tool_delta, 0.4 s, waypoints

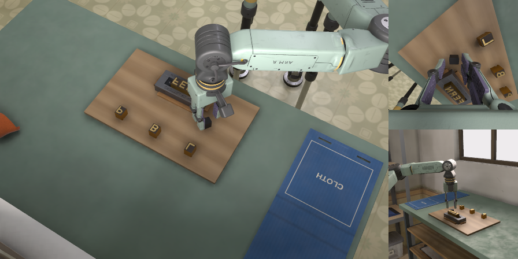R 43 863 516, 0 100 1, -90 0 -44, 36. Camera 926, 1 88 48, 100 -1 0

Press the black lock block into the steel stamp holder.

R497502504500500500500
